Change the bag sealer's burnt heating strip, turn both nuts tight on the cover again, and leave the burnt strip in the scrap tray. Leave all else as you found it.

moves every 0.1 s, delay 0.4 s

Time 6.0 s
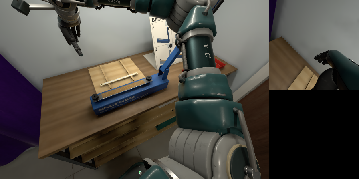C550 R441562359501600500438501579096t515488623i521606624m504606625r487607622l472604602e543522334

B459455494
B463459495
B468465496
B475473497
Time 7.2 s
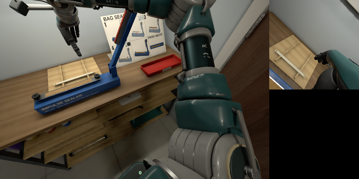C550 R439563359500600500438501579096t515488623i521606624m504606625r487607622l472604602e537522335

hold
hold
Ri499500500m500496500
Ri497500500m500476497r500484501l500495502
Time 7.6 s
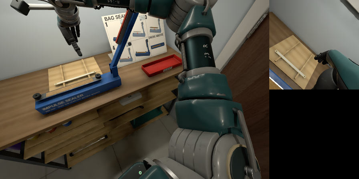C550 R440562359500600500438500579096t515488623i521606624m504606625r487607622l472604602e538522334

Ri496500500m501450480r500456492l502471507
Ri496500500m502447456r502439465l506443491
Ri497500500m502468458r503455448l507443463
Rm501489476l504470455
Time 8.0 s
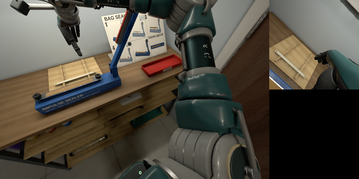C550 R440562359500600500438501579096t515488623i520606624m504597625r487602622l472603603e538522334

Rl500494469
Rm500499495l500500491
Rt500501501i500498501r500501496l501500496
R504504497500503500500t500507501i500493501
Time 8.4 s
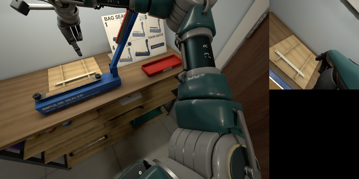C550 R440563359500600500438500579072t515488623i516605624m506545579r490540573l479538572e538522334

R509511495500508500500t500512501i500488501r500500497
R515517493500515500500t500514501i500487500
R518521491500522500500i500489500
R518522491501525500500i500488500
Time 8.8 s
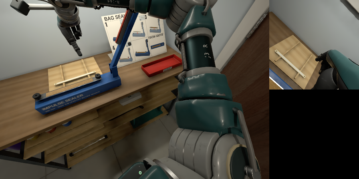C550 R440563358500600499440501580068t515489623i515601625m506544575r490540567l479539560e539522334

R517522491501526500500t500503498i500488500
R517522492500526499500t500509500i500496500
R516523492500526499500t500512500i500496500
R513522493500523500500t500503500e489501501
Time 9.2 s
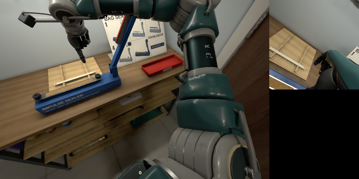C550 R447571356500600500464500593045t515504625i515584626m506544575r490540566l479539560e540522334

R509522495500518500500t500513499i501482497m500500498r500500499l500501498e489502501
R505519497500512500500t500501500i500499500m500500499r500501500l500501500
R502516498500507499500t500503500m500500501
R500509498m500500501r500500501l500500501
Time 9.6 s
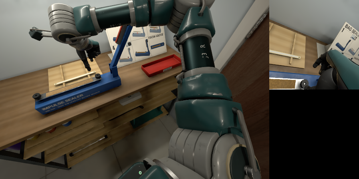C550 R454581353500600500500500600031t515513624i515577626m506544575r490540566l479539560e537523335

Ri499502500
R500500498
hold
hold
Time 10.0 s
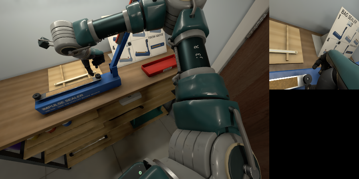C550 R455588353500600500512500599027t515518624i516575626m506543574r490540566l479539560e534524335

hold
hold
R499499498
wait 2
R500499499
hold
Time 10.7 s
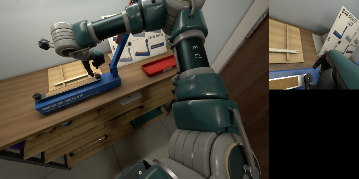C550 R455588352500600500512500599026t515518624i515575625m506543574r490540566l479539560e534524336

R501500499500506500500t500502500i500498500
R502501498500520500500t500507499i501493499m500500499r500500498l500500499
R502503497500533500500t500502500i500498500m500501500r500500499l500499500
R502505497500538500500i500501500m500500501
R503507498500538500500m500500501r500500501e470496494
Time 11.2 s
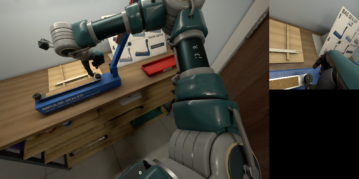C550 R455588352500600500513500599026t515518624i515575625m506543574r490540566l479539560e533524335

R504509498500538500500e472495493
R503510498500532500500t500499500l500501500
R501512498500518499500
R501510499
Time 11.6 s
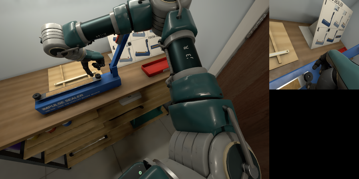C550 R457590352500600500562500579023t515521624i515573625m506544575r490540566l478538560e522524334

hold
R500501498
hold
hold
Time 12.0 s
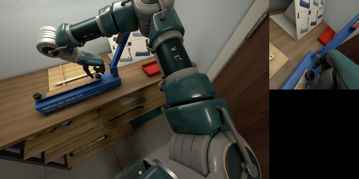C550 R457595351500600500582500557023t515520624i515574625m506544575r490540566l478539560e515525333

Rt500504500i500496500
R499500498500496500500t500510500i500491500
R500500498500477501500t500504500i500497500m500500499
R500499499500456501500t501512498i501489498m500500497r500500498l501500498
R501498499500445500500t502519494i503481494m500500497r500500497l501500497e542494504
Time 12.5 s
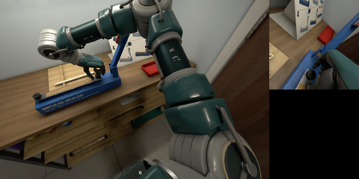C550 R457595351501600500582500557023t515520624i515573625m506544575r490540566l478539560e515525334

R501499498500443500500t502523492i503476492m500500497
R500499498500443500500m500500497r500500497l501500497
R499499499500443501500t501521493i504477492m500500497r500500497e557511502
R499498499500443501500m500500497r500500497l500500498
